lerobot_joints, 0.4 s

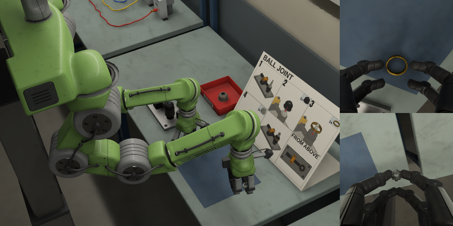R joints 20 -36 92 57 120 148 -155, 416 -321 160, 0 0 -100, -26 -97 0, 11, tips 19 -13 146, 18 14 146, -18 5 145, -18 -5 145. L joints -26 -24 66 56 42 -121 93, 422 30 27, 0 0 -100, -90 -43 0, 40, tips 19 28 131, 18 -28 130, -18 -27 130, -18 28 131. Torso joints 801. Base. Camera -70 -1061 1260, 27 69 -67, 90 -43 -8
{"right_j1.pos": 20.2, "right_j2.pos": -36.3, "right_j3.pos": 92.1, "right_j4.pos": 57.0, "right_j5.pos": 120.0, "right_j6.pos": 147.8, "right_j7.pos": -155.3, "right_grip.pos": 9, "right_thumb_x.pos": 19.1, "right_thumb_y.pos": -13.2, "right_thumb_z.pos": 145.7, "right_index_x.pos": 18.4, "right_index_y.pos": 13.9, "right_index_z.pos": 146.1, "right_middle_x.pos": -18.4, "right_middle_y.pos": 5.2, "right_middle_z.pos": 144.9, "right_ring_x.pos": -18.4, "right_ring_y.pos": -5.0, "right_ring_z.pos": 145.0, "left_j1.pos": -26.1, "left_j2.pos": -23.5, "left_j3.pos": 65.8, "left_j4.pos": 55.6, "left_j5.pos": 41.6, "left_j6.pos": -121.1, "left_j7.pos": 92.9, "left_grip.pos": 32, "left_thumb_x.pos": 18.5, "left_thumb_y.pos": 28.4, "left_thumb_z.pos": 130.8, "left_index_x.pos": 18.4, "left_index_y.pos": -27.7, "left_index_z.pos": 130.4, "left_middle_x.pos": -18.4, "left_middle_y.pos": -27.3, "left_middle_z.pos": 130.5, "left_ring_x.pos": -18.4, "left_ring_y.pos": 27.8, "left_ring_z.pos": 130.5, "t1.pos": 800.5, "forward.pos": 0.0, "left.pos": 0.0, "turn_left.pos": 0.0}

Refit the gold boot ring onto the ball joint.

{"right_j1.pos": 20.2, "right_j2.pos": -36.3, "right_j3.pos": 92.1, "right_j4.pos": 57.0, "right_j5.pos": 120.0, "right_j6.pos": 147.8, "right_j7.pos": -155.3, "right_grip.pos": 0, "right_thumb_x.pos": 19.0, "right_thumb_y.pos": 1.8, "right_thumb_z.pos": 138.7, "right_index_x.pos": 17.4, "right_index_y.pos": -10.1, "right_index_z.pos": 134.1, "right_middle_x.pos": -18.4, "right_middle_y.pos": -15.4, "right_middle_z.pos": 133.1, "right_ring_x.pos": -18.4, "right_ring_y.pos": 15.3, "right_ring_z.pos": 133.4, "left_j1.pos": -26.2, "left_j2.pos": -23.5, "left_j3.pos": 65.3, "left_j4.pos": 55.7, "left_j5.pos": 41.2, "left_j6.pos": -120.5, "left_j7.pos": 92.6, "left_grip.pos": 32, "left_thumb_x.pos": 18.5, "left_thumb_y.pos": 28.5, "left_thumb_z.pos": 130.8, "left_index_x.pos": 18.4, "left_index_y.pos": -28.4, "left_index_z.pos": 130.5, "left_middle_x.pos": -18.4, "left_middle_y.pos": -28.1, "left_middle_z.pos": 130.4, "left_ring_x.pos": -18.4, "left_ring_y.pos": 28.1, "left_ring_z.pos": 130.9, "t1.pos": 800.5, "forward.pos": 0.1, "left.pos": 0.0, "turn_left.pos": 0.0}
